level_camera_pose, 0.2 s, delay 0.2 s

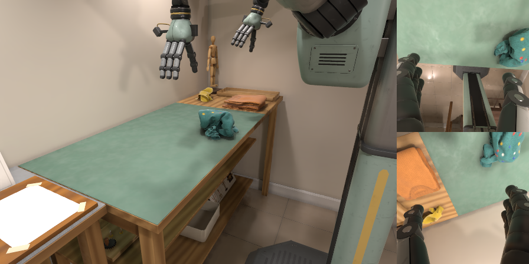R 224 40 1241, -32 95 -2, -60 -22 -77, 126, tips 0 -75 145, 23 74 147, 0 74 147, -23 74 147. L -50 96 778, 0 100 0, 49 0 87, 126, tips 0 76 145, 23 -74 147, 0 -74 147, -23 -74 147. Base. Camera 1207, 0 36 93, 100 1 0
R556510560468595498440478423126t500500500i500500500m500500500r500500500 L487524444500600500549500587126t500500500i500500500m500500500r500500500 B500500500

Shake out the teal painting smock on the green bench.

R559512564456589491445466423126
